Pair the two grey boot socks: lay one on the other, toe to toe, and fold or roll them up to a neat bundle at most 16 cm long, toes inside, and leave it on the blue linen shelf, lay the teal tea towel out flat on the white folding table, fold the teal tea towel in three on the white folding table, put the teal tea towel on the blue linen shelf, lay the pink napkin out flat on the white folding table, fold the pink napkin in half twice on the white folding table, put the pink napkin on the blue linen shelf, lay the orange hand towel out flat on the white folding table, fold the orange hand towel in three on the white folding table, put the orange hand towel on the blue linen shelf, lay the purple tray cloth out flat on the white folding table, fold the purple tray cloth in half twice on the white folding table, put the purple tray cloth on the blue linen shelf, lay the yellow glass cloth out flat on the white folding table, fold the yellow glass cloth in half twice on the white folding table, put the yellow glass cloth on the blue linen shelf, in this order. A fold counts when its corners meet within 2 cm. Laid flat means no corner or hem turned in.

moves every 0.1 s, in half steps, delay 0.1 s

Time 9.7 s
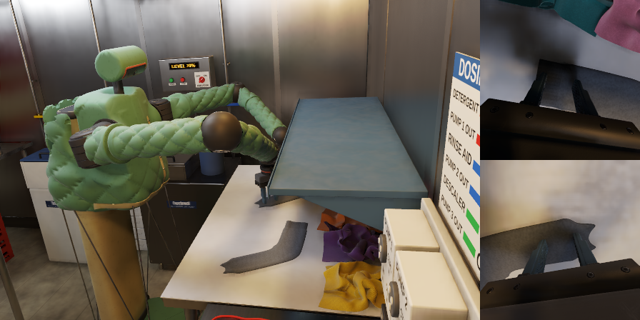C520 R518680622500600501410500457045e477570515 L562679682542591494486499401045e485592794

R496502499 L498500499
R498502499 L500500497
R498502499 L500500497
L498502499
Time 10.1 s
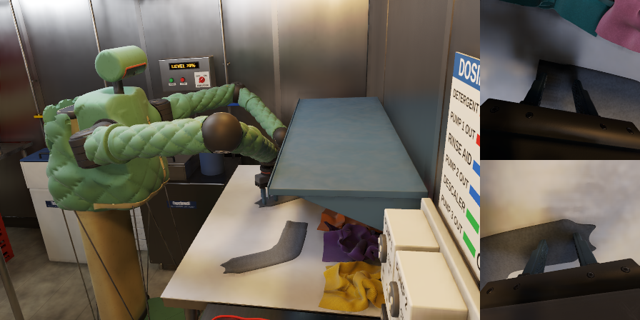C520 R518681622500600501410500457045e477570515 L562679682542591494486499401045e486592794

R498502499 L498502499
L498500499
L498500499
L500502500
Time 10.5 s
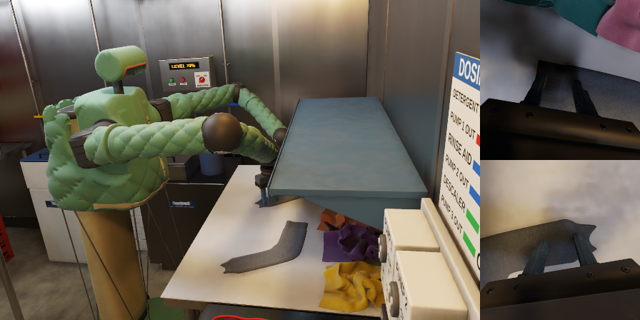C520 R518682622500600501410500457045e477570515 L563680682542591494486499401045e486593793

hold
L498500499
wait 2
R496502499
hold
R498502499500500500492 L500500497500500500492
R500502500 L498500496
R502502501500500500490 L498500493500500500490
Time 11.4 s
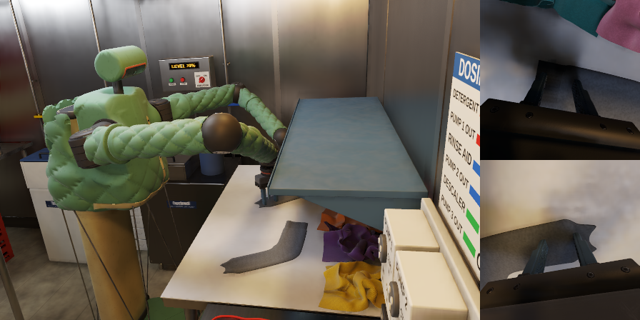C520 R518682622500600501410500457045e477571516 L563680681542591494486500401045e486593793

R504502501500500500495 L497500492
R504502501500500500490 L497502492500500500490
R504502501 L497502492500500500490
R502502501500500500497 L497500492500500500497
